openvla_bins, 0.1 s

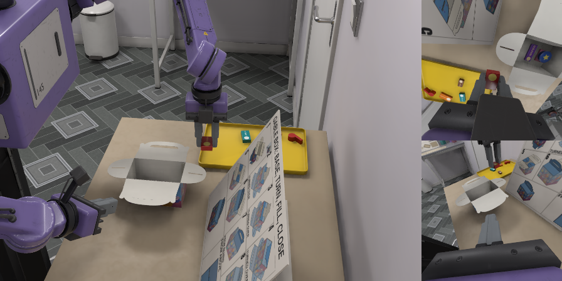R -204 132 995, 46 -3 89, 85 32 -43, 0. L -9 -1 1192, 0 81 59, -100 -3 4, 27. Base. Camera 837, 0 -81 -59

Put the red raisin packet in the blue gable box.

128 128 128 128 128 128 1 116 134 123 128 131 129 67 128 128 128
